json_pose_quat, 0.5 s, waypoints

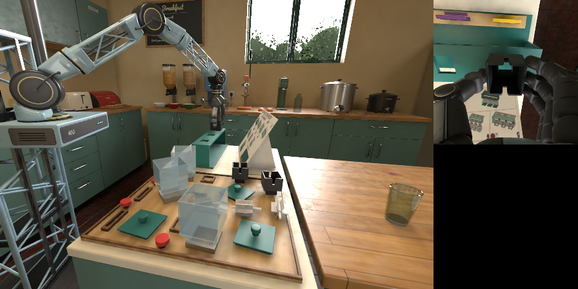R 736 461 173, 1 2 -100, 30 95 2, 60, tips 0 -42 175, 30 41 178, 0 41 178, -30 41 178. Base. Camera 651 -780 394, 7 96 -28, 100 -7 1
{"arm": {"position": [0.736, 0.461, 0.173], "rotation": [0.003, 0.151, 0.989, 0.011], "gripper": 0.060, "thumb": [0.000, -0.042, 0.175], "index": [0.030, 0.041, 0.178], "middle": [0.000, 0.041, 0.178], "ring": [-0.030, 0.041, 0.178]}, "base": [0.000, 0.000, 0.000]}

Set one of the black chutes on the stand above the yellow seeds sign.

{"arm": {"position": [0.737, 0.462, 0.170], "gripper": 0.065, "thumb": [0.000, -0.046, 0.176], "index": [0.030, 0.043, 0.178], "middle": [0.000, 0.043, 0.178], "ring": [-0.030, 0.043, 0.178]}}
